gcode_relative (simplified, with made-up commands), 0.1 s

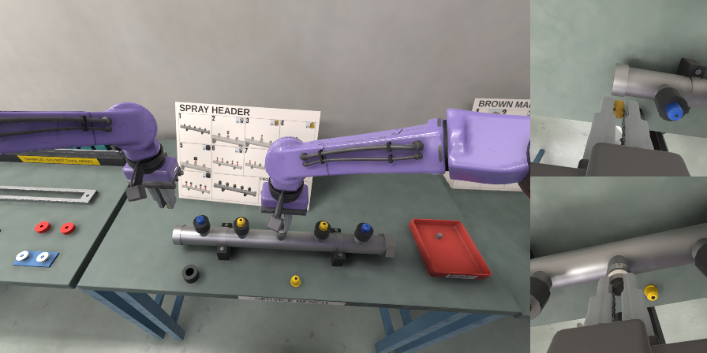R 455 -8 123, 0 0 -100, 0 -100 0, 11. L 465 265 172, 0 0 -100, 0 -100 0, 11. Base. Head 5 46. Camera 131 7 623, 69 5 -72, 8 -100 0

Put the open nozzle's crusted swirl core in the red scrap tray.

T1 G91 G1 X-0.1 Y0.0 Z3.2 A0.0 B0.0 C0.0 S0.4
T2 G91 G1 X0.0 Y0.0 Z0.0 A0.0 B0.0 C0.0 S0.1
